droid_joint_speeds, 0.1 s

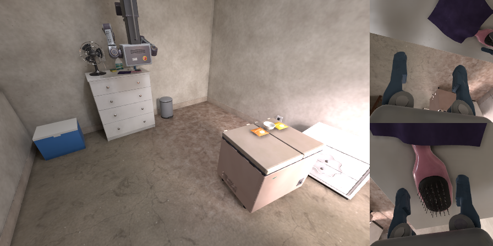R joints 123 -12 18 84 11 -38 -75, 441 -82 995, 0 0 -100, 100 -4 0, 72. L joints 157 -1 16 96 11 -62 5, 411 148 1202, 0 0 -100, 0 -100 0, 72. Torso joints 580. Base. Camera -1865 546 1457, 72 -46 -51, -54 -84 0

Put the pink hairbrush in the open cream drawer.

[-0.07, -0.01, -0.02, -0.03, -0.01, 0.04, -0.01, 0.00, 0.00, 0.00, 0.00, 0.00, 0.00, 0.00, 0.00, 0.00, 0.000, 0.000, 0.000, 0.00]
